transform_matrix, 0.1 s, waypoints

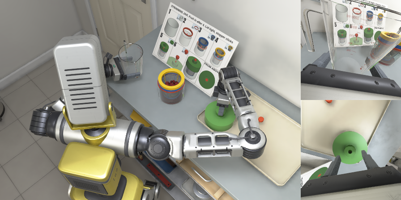R 372 -414 113, 0 0 -100, -100 3 0, 64. L 549 40 85, 58 -77 -26, -80 -59 -6, 100. Base. Camera -415 -371 1229, 55 20 -81, 24 -97 -7
right matrix: -0.029 -1.000 -0.002 0.372 -1.000 0.029 0.000 -0.414 0.000 0.002 -1.000 0.113; gripper: 0.064
left matrix: 0.105 -0.805 0.585 0.549 -0.246 -0.590 -0.769 0.040 0.964 -0.064 -0.260 0.085; gripper: 0.100
base: 0.000 0.000 0.000

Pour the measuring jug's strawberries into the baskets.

right matrix: -0.035 -0.999 -0.001 0.372 -0.999 0.035 0.001 -0.413 -0.001 0.001 -1.000 0.114
left matrix: 0.138 -0.806 0.575 0.546 -0.221 -0.591 -0.775 0.048 0.965 -0.020 -0.260 0.075; gripper: 0.085
